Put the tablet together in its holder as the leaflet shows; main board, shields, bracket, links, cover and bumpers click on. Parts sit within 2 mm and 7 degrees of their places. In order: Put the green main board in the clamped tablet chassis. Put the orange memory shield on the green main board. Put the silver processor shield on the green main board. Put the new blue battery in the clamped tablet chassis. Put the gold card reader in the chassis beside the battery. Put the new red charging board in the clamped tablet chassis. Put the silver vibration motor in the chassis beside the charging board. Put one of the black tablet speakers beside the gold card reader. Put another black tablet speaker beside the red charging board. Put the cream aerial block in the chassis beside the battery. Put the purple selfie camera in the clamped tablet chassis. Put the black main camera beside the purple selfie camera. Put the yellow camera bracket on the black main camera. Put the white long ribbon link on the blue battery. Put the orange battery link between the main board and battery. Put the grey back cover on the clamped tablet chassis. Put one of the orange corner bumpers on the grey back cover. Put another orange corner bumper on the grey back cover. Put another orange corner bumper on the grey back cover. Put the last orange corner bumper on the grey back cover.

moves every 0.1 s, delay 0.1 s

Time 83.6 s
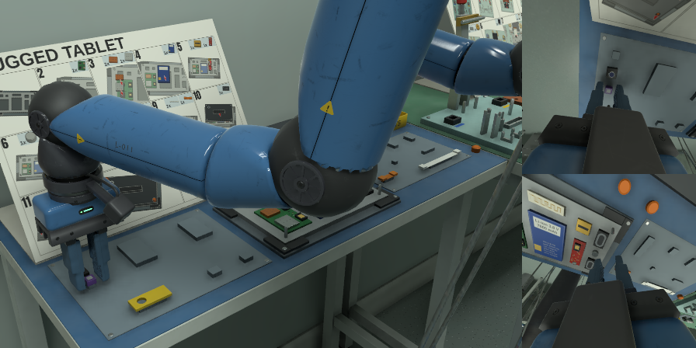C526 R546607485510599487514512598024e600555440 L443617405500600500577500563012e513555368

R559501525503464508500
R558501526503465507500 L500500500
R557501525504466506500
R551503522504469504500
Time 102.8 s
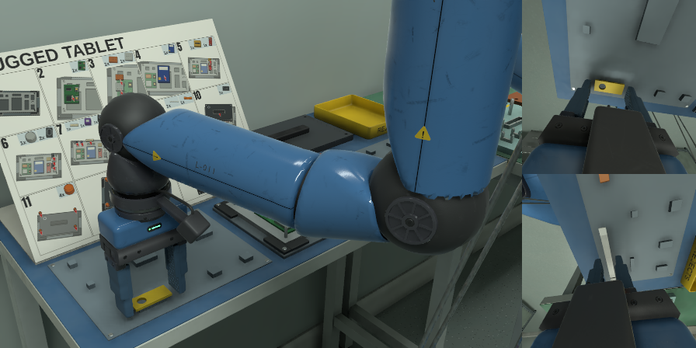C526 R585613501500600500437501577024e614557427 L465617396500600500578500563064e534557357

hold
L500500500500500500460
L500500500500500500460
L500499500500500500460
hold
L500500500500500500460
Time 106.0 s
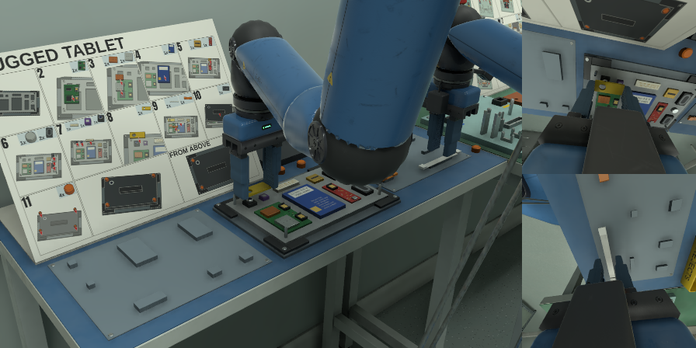C526 R585613502500600500437501577024e614557427 L498611457500600499578500563051e523554382

hold
hold
L500500500
hold
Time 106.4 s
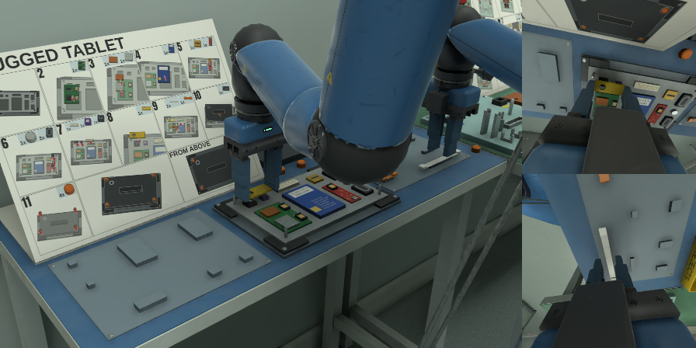C526 R585613501500600500437501577024e614557427 L498612457500600500578500563051e523554381

hold
L500502500
L500504500
L500504500
L500503500
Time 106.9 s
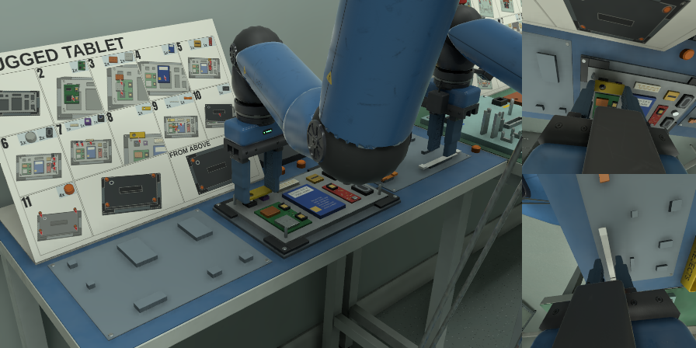C526 R585613501500600500437501577024e614557427 L498613457500600500578500563051e523554382

L500503500
L500504499
L500506499
L500508500
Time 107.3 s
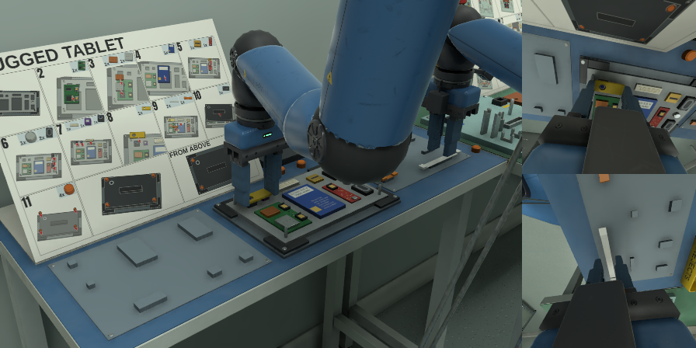C526 R585613501500600500437500577024e614557427 L498614457500600500578500563051e523554382

L500510500
L500512499
hold
L500511500500500500509
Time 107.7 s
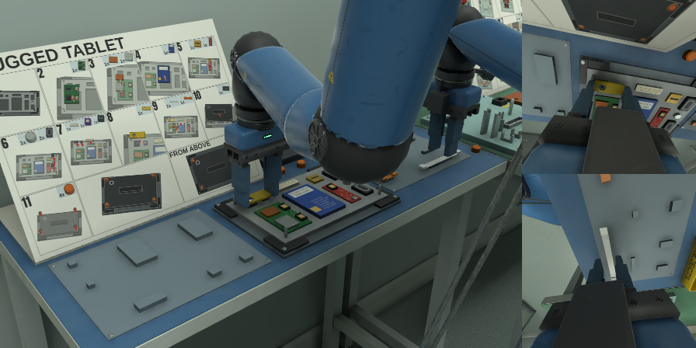C526 R585613501500600500437500577024e614557427 L498614457500600500578500563051e523554382

L500507500
L500504500
L500502500
L500500500
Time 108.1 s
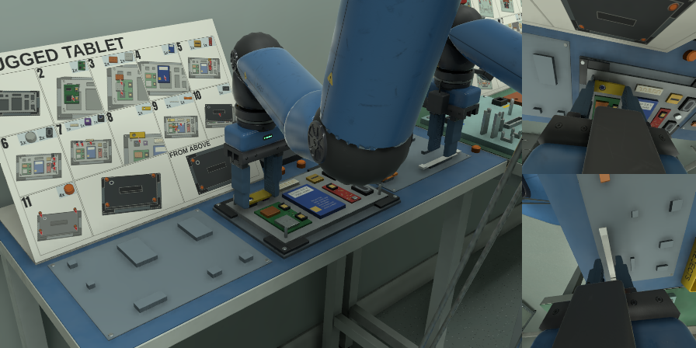C526 R585613501500600500437501577024e614557427 L498615457500600500578500563052e523554381

hold
L500499500
L500498500
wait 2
L500497500
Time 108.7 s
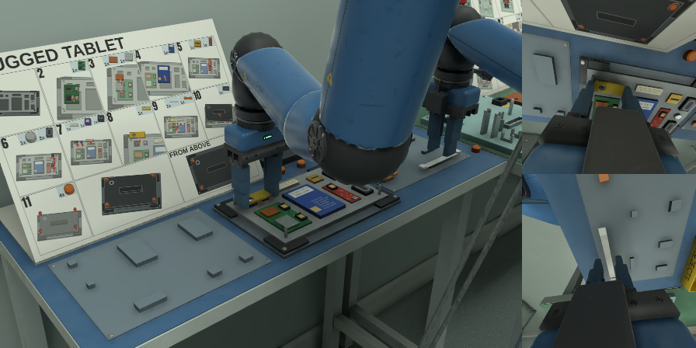C526 R585613502500600500437501577024e614557427 L498615457500600500578500563051e523554381

hold
hold
L500498500500499500510
L500499500500499500508
L500499500500500500500
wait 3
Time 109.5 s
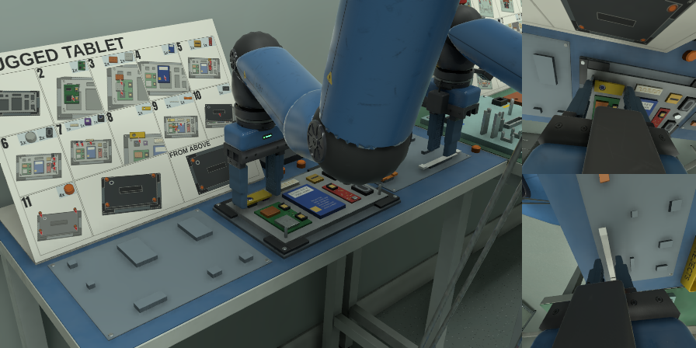C526 R585613501500600500437501577024e614557427 L497614457500600500578500563059e523554381

hold
hold
R500502500 L500496499
R501505500 L500491499500500500535
R501507500 L498489498
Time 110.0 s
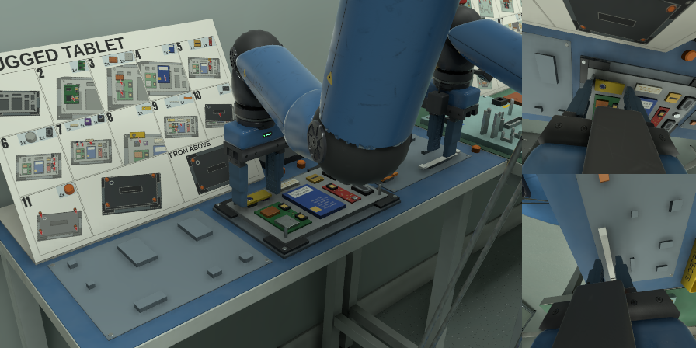C526 R585614502500600500437500577024e614557427 L497612457500600500577500563059e523554381

R500507499 L495490495
R500506500 L484493484
R500505500 L471496473
R500503499 L460497464
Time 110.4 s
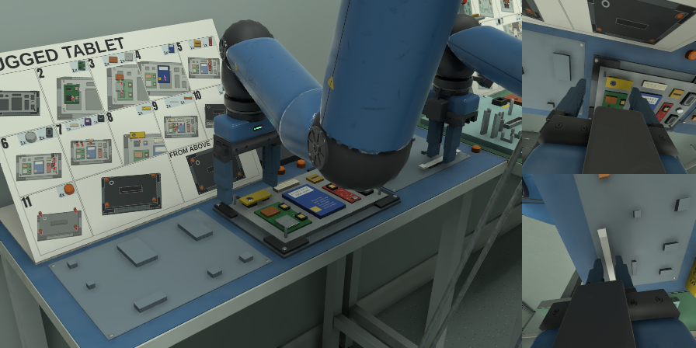C526 R585617502500600499437501577024e614557427 L490609450500600500577500563094e523555377

R500501499500500500476 L454497457
R500501500 L452496454
L451496455
L451496456
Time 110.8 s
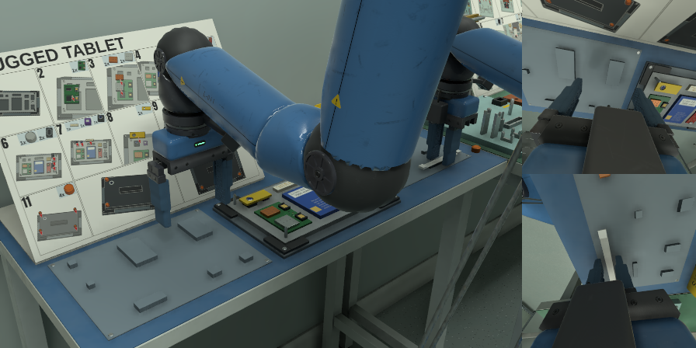C526 R585618501500600499437501577024e614557427 L469608431500600500577499563094e521556370

L452497456
L455497458
L461497464
L473498476
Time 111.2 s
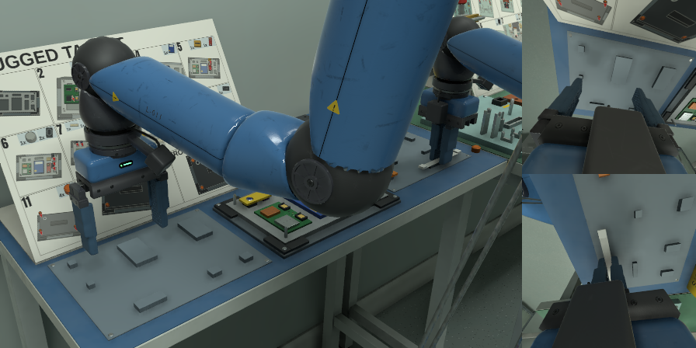C526 R585618501500600499437501577011e614557427 L449606413500600500577499563094e515555369

L486498487
L494499495
hold
hold
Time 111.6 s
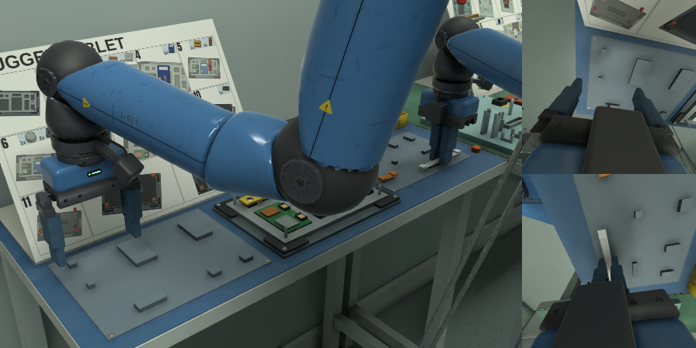C526 R585618501500600499437501577011e614557427 L445606410500600500578500563094e514555369

hold
hold
R500495500
R499490499
R496487497
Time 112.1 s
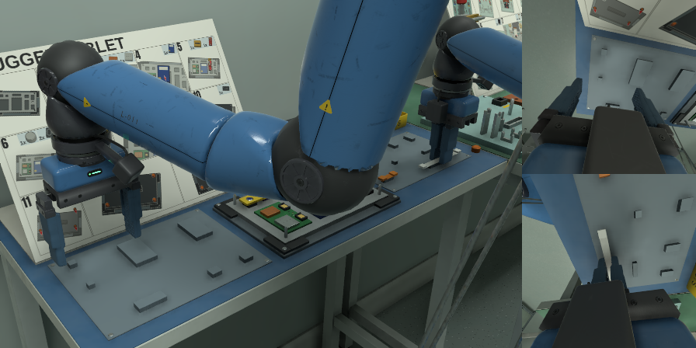C526 R585616502500600500437500577011e614557427 L445606410500600500577500563094e514555369

R491485494
R480486487 L500499500
R468490480
R459495474
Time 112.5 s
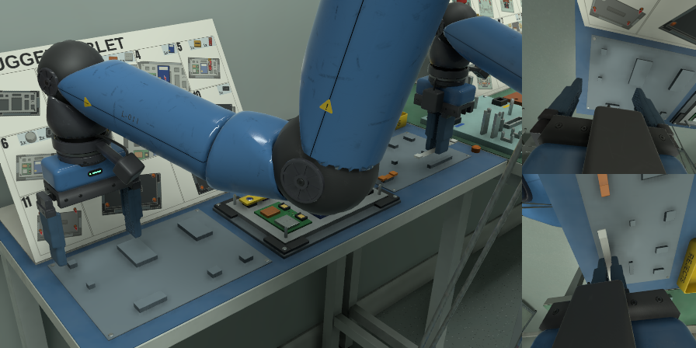C526 R578611497501600500437501577011e615557426 L445606410500600500577500563094e514555369

R452498470
R449499468 L500500500
R449500468
R450500468
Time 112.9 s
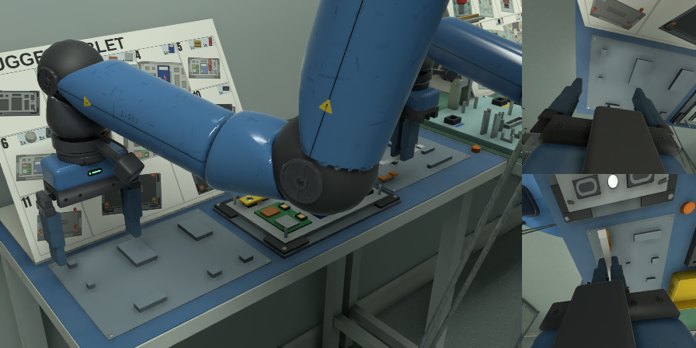C526 R557610484501600500437501577011e613557429 L445606410500600500577500563094e514555369

R449500467
R449500467
R449500468
R454500471
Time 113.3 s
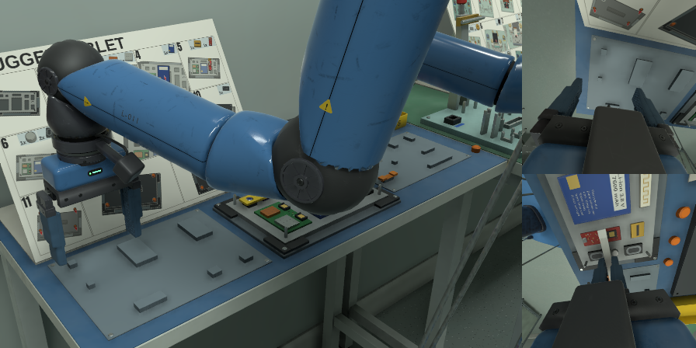C526 R535610470501600500437501577011e603556433 L445606410500600500577500563094e514555369

R461501476
R473504484
R485506491
R493505496
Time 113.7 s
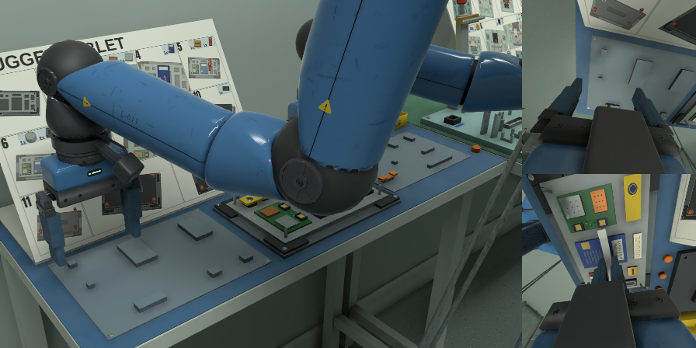C526 R520611461501600500437501577011e594555434 L445606410500600500577500563094e514555369

R498504498
R500502500
hold
hold
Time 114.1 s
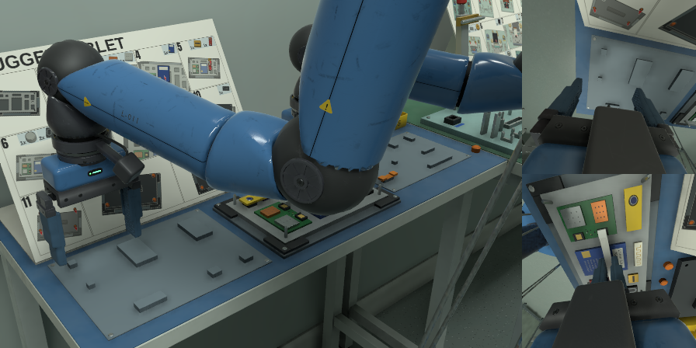C526 R519612460500600499437501577011e594555434 L445606410500600500577500563094e514555369

hold
R500502500
R501504500
R501504500
R501503500
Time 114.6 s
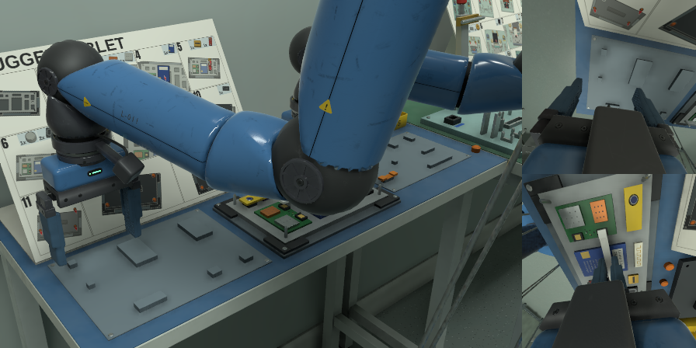C526 R519614460501600499437501577011e594555434 L445606410500600500577500563094e514555369

R500502500
R500502500
hold
R500501500
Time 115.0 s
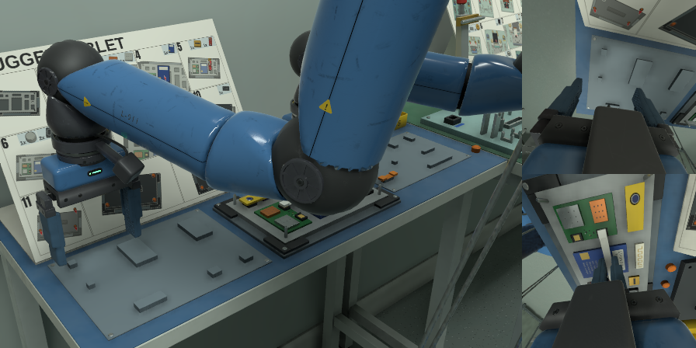C526 R519615460500600499437501577011e594555434 L445606410500600500577500563094e514555369

hold
hold
R500501500500500500510
hold
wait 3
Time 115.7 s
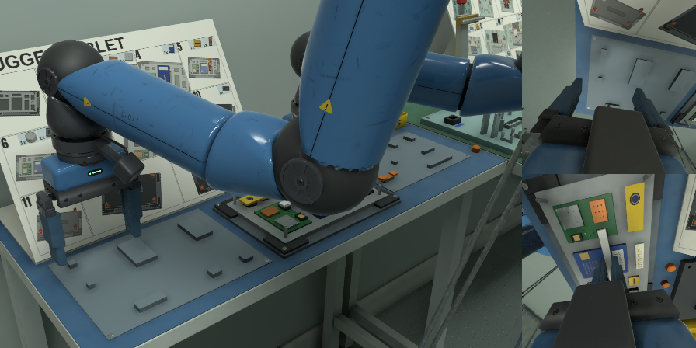C526 R519615460500600500437500577021e595555434 L445606410500600500577500563094e514555369

R500501500
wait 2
R500498500
R500496499500500500479
R500496499
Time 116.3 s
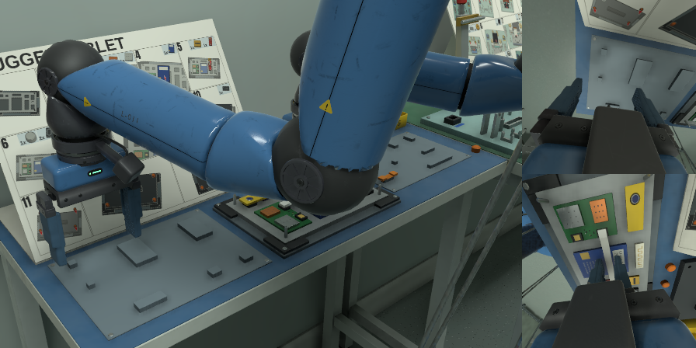C526 R519614460500600500437500577021e595555434 L445606410500600500577500563094e514555369

hold
hold
hold
hold
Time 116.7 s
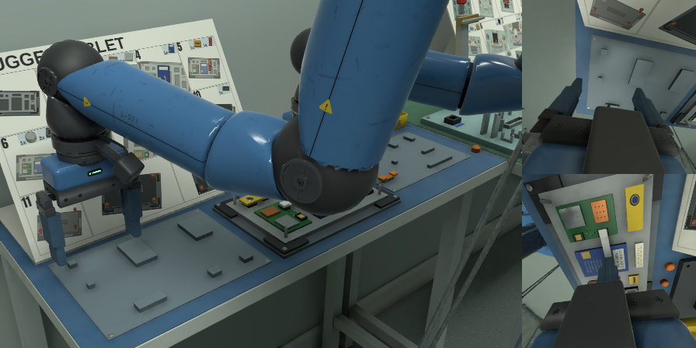C526 R519614460500600500437500577000e595555434 L445606410500600500577500563094e514555369

hold
R500502500
R500503500
R500505500
R500507500
R500509500
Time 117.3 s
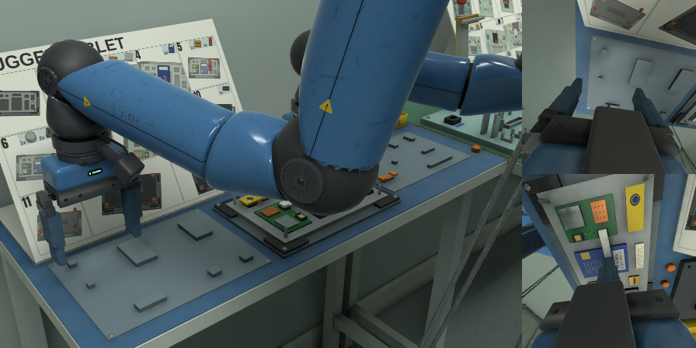C526 R519614460500600500437500577000e594555434 L446606410500600500577500563094e514555369

R500510500
hold
hold
R500506500
R500503500
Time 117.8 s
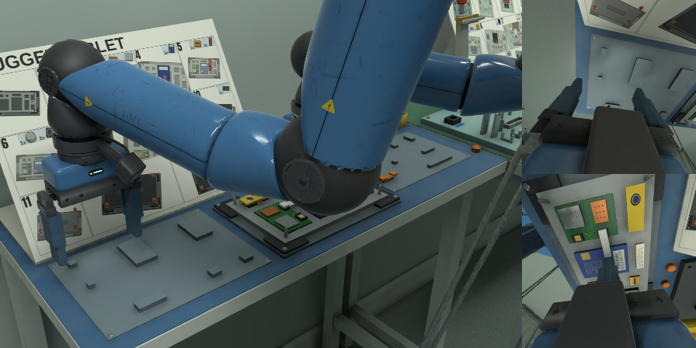C526 R519614460500600500437500577000e594555434 L446606410500600500577500563094e514555369

R500502500
hold
hold
R500498500
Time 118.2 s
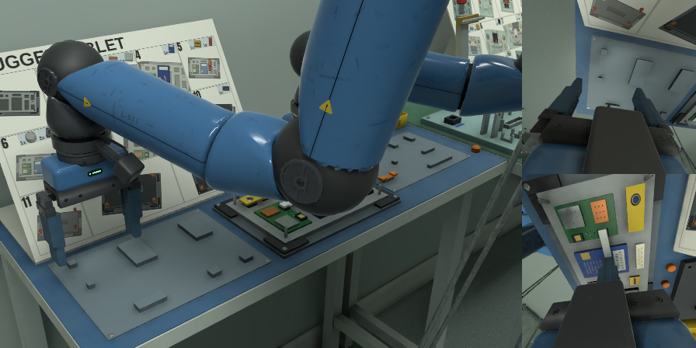C526 R519614460500600500437500577000e594555434 L445606410500600500577500563094e514555369

R501494501500502500540
R506490504500508500540
R513488508500515500540
R523492514500527500540
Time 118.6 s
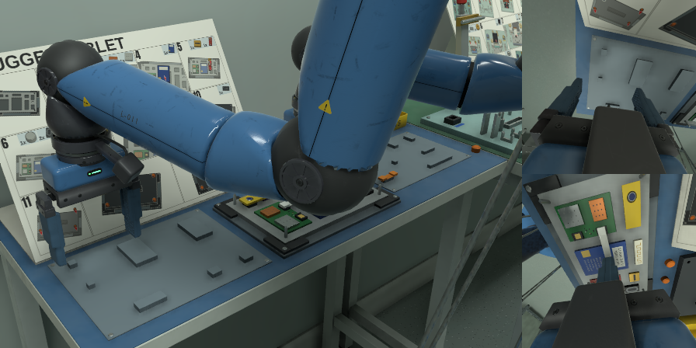C526 R521611461500600500444500583000e597555434 L445606410500600500577500563094e514555369

R531497519500537500540
R535499522500542500540
R536500523500544500532
R536500523500544499500
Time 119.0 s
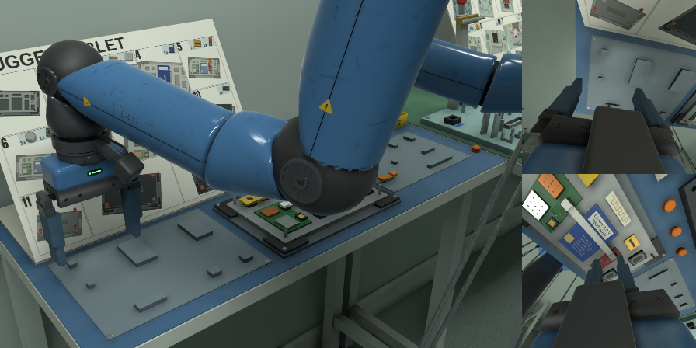C526 R535610470499600499497501600043e606557432 L445606410500600500577500563094e514555369

R536500522501544499500
R535501522501543499500
R533502520500539500500
R524504515500529500500
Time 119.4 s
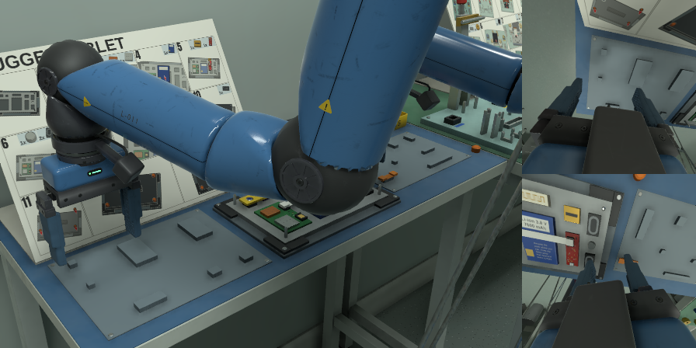C526 R551610480500600499560501580054e613557428 L445606410500600500577500563094e514555369

R515506509501518499500
R507505504501509499500
R501504501
hold
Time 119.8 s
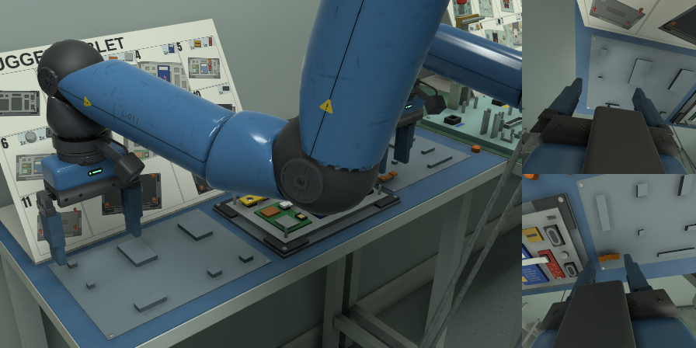C526 R557612483500600500578500563054e614557427 L445606410500600500577500563094e514555369

hold
hold
R500502500
R500505500
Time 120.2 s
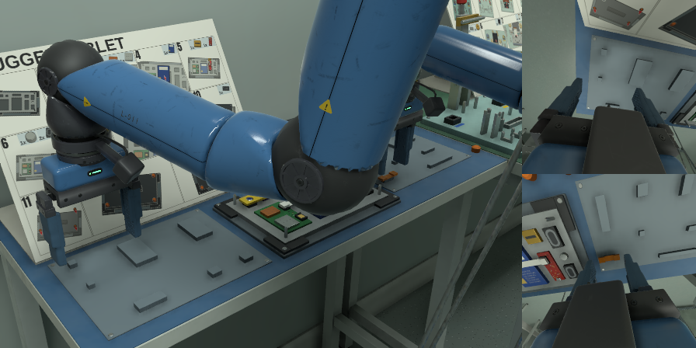C526 R556613483500600500577500563054e614557427 L445606410500600500577500563094e514555369

R500507500
R501507500
R500506500
R500505500
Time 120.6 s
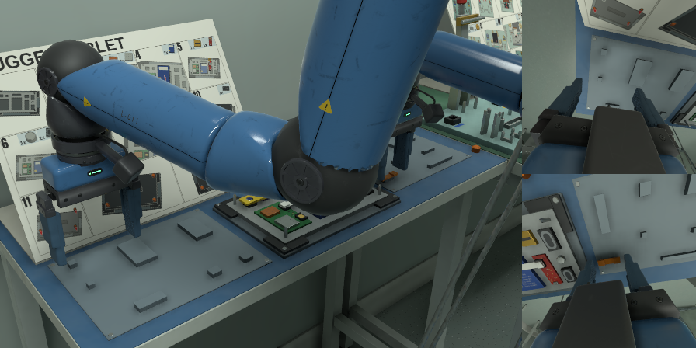C526 R556616483500600500577500563054e614557427 L445606410500600500577500563094e514555369

R500503500
R500502500
hold
hold
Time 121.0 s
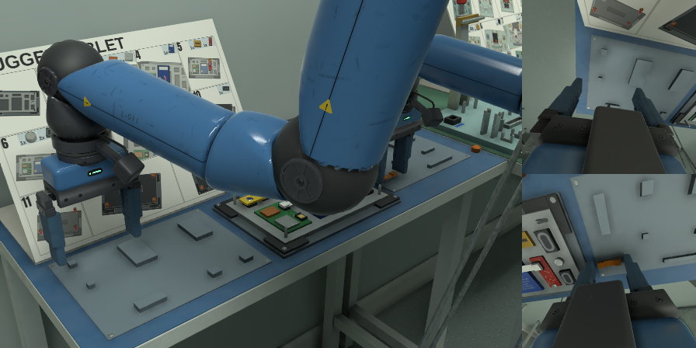C526 R556617483500600500577500563054e614557427 L445606410500600500577500563094e514555369

R500500500500500500460
R500500500500500500460
R500500500500500500460
R500499500500500500460
R501499500500500500490
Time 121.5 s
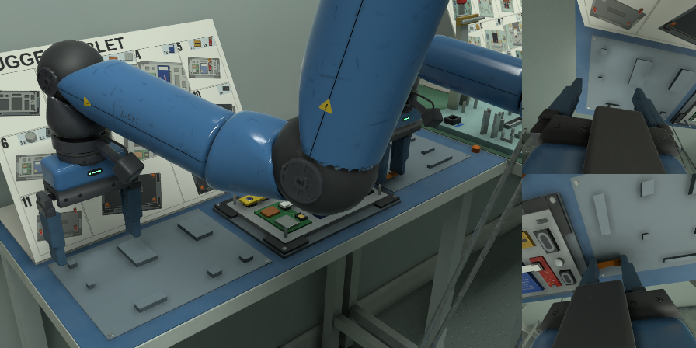C526 R556617483500600500577500563041e614557428 L445606410500600500577500563094e514555369

R501500500500500500490
R500500499500500500490
hold
R500500500
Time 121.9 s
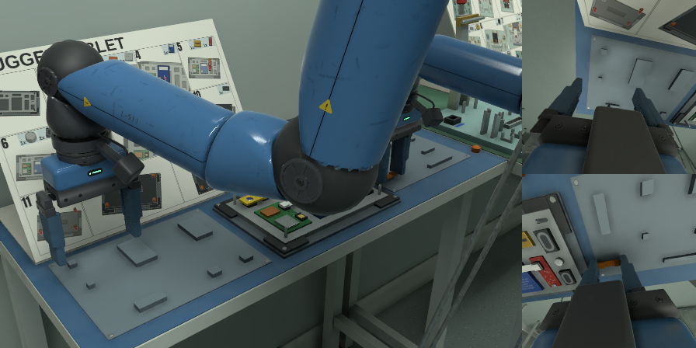C526 R556617483500600500577500563041e614557427 L445606410500600500577500563094e514555369

hold
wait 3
R500495500
R499490499
R493486492
